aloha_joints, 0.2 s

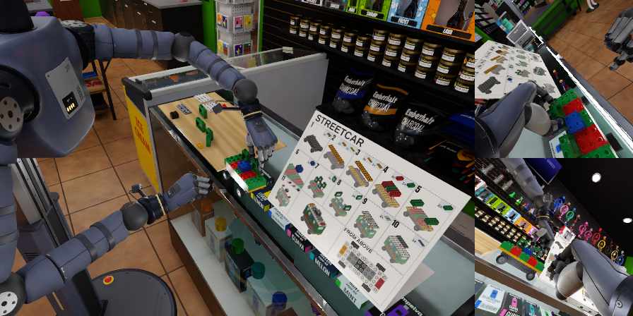R joints 0 36 -52 113 -91 -32 112, 455 -48 73, 78 37 -50, 45 22 86, 0, tips 21 44 80, 18 47 124, 6 43 74, -10 40 66, -22 39 60. L joints 78 31 -94 82 92 -42 -17, 591 47 90, 0 -2 -100, -45 90 -2, 16, tips 15 -25 124, 15 -66 125, 7 -45 63, -10 -43 56, -22 -42 51. Torso joints 865. Base. Camera 511 -748 674, 2 82 -58, 100 -3 0
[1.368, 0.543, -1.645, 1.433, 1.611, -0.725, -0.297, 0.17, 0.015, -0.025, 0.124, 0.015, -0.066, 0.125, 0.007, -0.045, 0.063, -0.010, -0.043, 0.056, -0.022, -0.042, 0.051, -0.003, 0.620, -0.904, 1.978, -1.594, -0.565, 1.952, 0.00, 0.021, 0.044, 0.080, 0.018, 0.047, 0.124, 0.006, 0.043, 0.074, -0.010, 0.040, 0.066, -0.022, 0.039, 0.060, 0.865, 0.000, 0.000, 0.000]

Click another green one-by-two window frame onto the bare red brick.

[1.364, 0.541, -1.645, 1.429, 1.611, -0.723, -0.300, 0.00, 0.017, -0.048, 0.117, 0.019, -0.044, 0.117, 0.007, -0.044, 0.063, -0.010, -0.042, 0.056, -0.022, -0.042, 0.051, -0.002, 0.620, -0.904, 1.978, -1.593, -0.565, 1.952, 0.00, 0.021, 0.045, 0.080, 0.017, 0.047, 0.124, 0.006, 0.043, 0.074, -0.010, 0.040, 0.066, -0.022, 0.039, 0.060, 0.865, 0.000, 0.000, 0.000]
